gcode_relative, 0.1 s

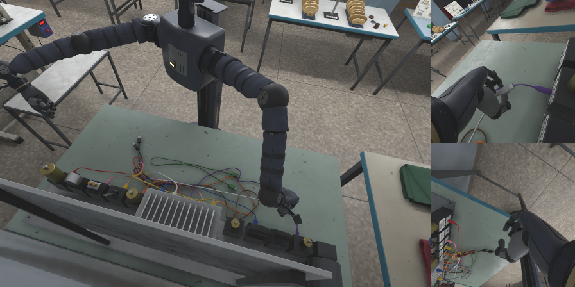R 657 -242 154, -24 91 -34, 9 -33 -94, 10, tips 18 29 107, 18 65 108, 6 43 74, -10 41 66, -22 40 59. L 280 768 43, 6 25 -97, 97 -24 0, 5, tips 19 -32 107, 19 -60 108, 6 -45 63, -10 -43 56, -22 -42 51. Base. Camera 684 677 862, -46 -34 -82, -65 76 5

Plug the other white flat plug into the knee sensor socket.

T2 G91 G1 X2.8 Y-0.6 Z-0.9 A0.0 B0.0 C-2.8 S0.0
